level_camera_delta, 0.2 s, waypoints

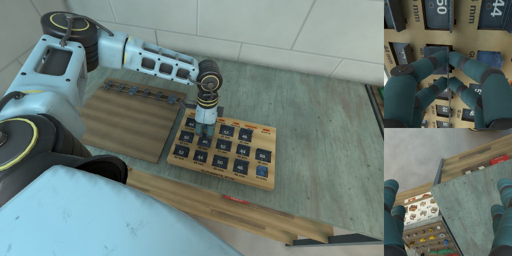R 464 278 -63, 0 100 0, -81 0 59, 112, tips 19 -66 131, 19 66 131, -19 66 131, -19 -66 131. L 48 535 338, 3 98 -17, 28 16 95, 0, tips 18 6 131, 19 -6 131, -19 -6 131, -19 7 131. Base. Head 36 56. Camera 601, 0 83 56, 100 0 0

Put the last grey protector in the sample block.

R500500500t500500500i500500500r500500500 L498502502500501501500t500488494i500520489m500518490r500483491 B500500500
